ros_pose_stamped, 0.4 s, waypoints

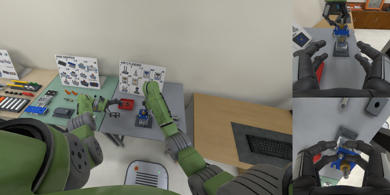R 488 42 147, 0 0 -100, -91 -43 0, 15, tips 19 -16 130, 18 15 130, -18 16 131, -18 -16 130. L 461 259 160, 0 -97 -26, -100 0 0, 72, tips 18 44 147, 18 -44 147, -18 -43 147, -18 44 146. Base. Camera 106 13 843, 58 8 -81, 14 -99 0
right_pose: {position: {x: 0.4884, y: 0.0418, z: 0.1466}, orientation: {x: -0.844, y: 0.536, z: 0.002, w: 0.000}}
right_gripper: {position: 0.0153}
right_thumb: {thumb_x: 0.0187, thumb_y: -0.0159, thumb_z: 0.1303}
right_index: {index_x: 0.0184, index_y: 0.0154, index_z: 0.1305}
right_middle: {middle_x: -0.0184, middle_y: 0.0158, middle_z: 0.1305}
right_ring: {ring_x: -0.0184, ring_y: -0.0157, ring_z: 0.1304}
left_pose: {position: {x: 0.4611, y: 0.2589, z: 0.1595}, orientation: {x: 0.560, y: -0.560, z: 0.431, w: 0.431}}
left_gripper: {position: 0.0722}
left_thumb: {thumb_x: 0.0184, thumb_y: 0.0440, thumb_z: 0.1466}
left_index: {index_x: 0.0184, index_y: -0.0442, index_z: 0.1467}
left_middle: {middle_x: -0.0184, middle_y: -0.0434, middle_z: 0.1469}
left_ring: {ring_x: -0.0184, ring_y: 0.0443, ring_z: 0.1464}
base: {forward: 0.0000, left: 0.0000, turn_left: 0.000}

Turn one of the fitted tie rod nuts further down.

right_pose: {position: {x: 0.4986, y: 0.0518, z: 0.1477}, orientation: {x: -0.984, y: 0.179, z: -0.001, w: -0.001}}
right_gripper: {position: 0.0151}
right_thumb: {thumb_x: 0.0187, thumb_y: -0.0158, thumb_z: 0.1303}
right_index: {index_x: 0.0184, index_y: 0.0152, index_z: 0.1301}
right_middle: {middle_x: -0.0184, middle_y: 0.0161, middle_z: 0.1307}
right_ring: {ring_x: -0.0184, ring_y: -0.0153, ring_z: 0.1305}
left_pose: {position: {x: 0.4611, y: 0.2588, z: 0.1596}, orientation: {x: 0.560, y: -0.560, z: 0.431, w: 0.431}}
left_gripper: {position: 0.0719}
left_thumb: {thumb_x: 0.0184, thumb_y: 0.0439, thumb_z: 0.1466}
left_index: {index_x: 0.0184, index_y: -0.0443, index_z: 0.1467}
left_middle: {middle_x: -0.0184, middle_y: -0.0437, middle_z: 0.1469}
left_ring: {ring_x: -0.0184, ring_y: 0.0439, ring_z: 0.1472}
base: {forward: 0.0000, left: 0.0001, turn_left: 0.000}
